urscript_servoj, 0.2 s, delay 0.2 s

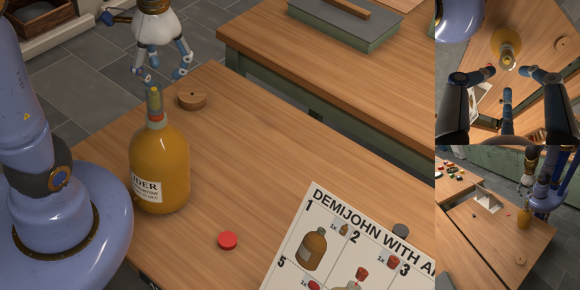R joints -5 -10 0 120 0 69 -1, 359 23 371, 3 0 -100, 99 10 3, 46, tips 0 -32 146, 27 15 147, -26 15 146. Torso joints 518. Base. Camera -231 -662 1080, 52 47 -71, 68 -73 2
servoj([-0.0832, -0.1806, -0.0075, 2.0931, -0.0006, 1.1968, -0.0225])
rq_move(172)
set_thumb([0.000, -0.032, 0.146])
set_index([0.027, 0.015, 0.147])
set_middle([-0.026, 0.015, 0.146])
set_torso([0.518])
set_base([0.000, 0.000, 0.0000])

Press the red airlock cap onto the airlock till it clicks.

servoj([-0.0030, -0.0551, -0.1249, 2.0956, -0.0013, 1.0688, -0.2196])
rq_move(144)
set_thumb([0.000, -0.038, 0.146])
set_index([0.033, 0.020, 0.146])
set_middle([-0.034, 0.020, 0.147])
set_base([0.000, 0.000, -0.0001])
